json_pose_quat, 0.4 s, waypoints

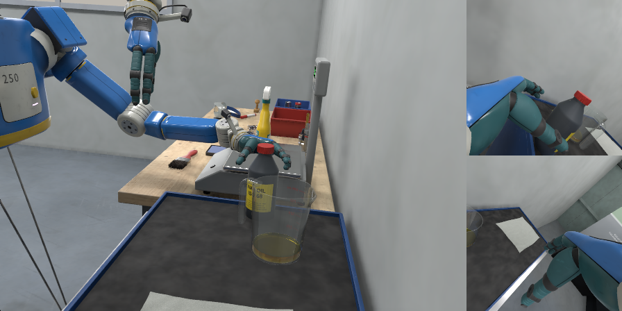R 532 -217 307, 0 0 -100, 21 -98 0, 96, tips 15 -11 123, 21 104 125, 4 105 125. L 754 31 112, 7 -97 -21, -100 -6 -7, 96, tips 15 13 123, 21 -106 124, 4 -106 126. Camera 784 -952 433, -10 95 -30, 99 13 6
{"right": {"position": [0.532, -0.217, 0.307], "rotation": [0.000, 0.994, 0.107, 0.001], "gripper": 0.096, "thumb": [0.015, -0.011, 0.123], "index": [0.021, 0.104, 0.125], "middle": [0.004, 0.105, 0.125]}, "left": {"position": [0.754, 0.031, 0.112], "rotation": [0.411, 0.552, -0.550, 0.473], "gripper": 0.096, "thumb": [0.015, 0.013, 0.123], "index": [0.021, -0.106, 0.124], "middle": [0.004, -0.106, 0.126]}}

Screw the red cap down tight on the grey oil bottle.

{"right": {"position": [0.532, -0.218, 0.307], "rotation": [0.003, 0.994, 0.107, 0.000], "middle": [0.004, 0.104, 0.125]}, "left": {"position": [0.751, 0.073, 0.150], "rotation": [0.412, 0.551, -0.553, 0.470], "index": [0.021, -0.105, 0.124], "middle": [0.005, -0.107, 0.125]}}
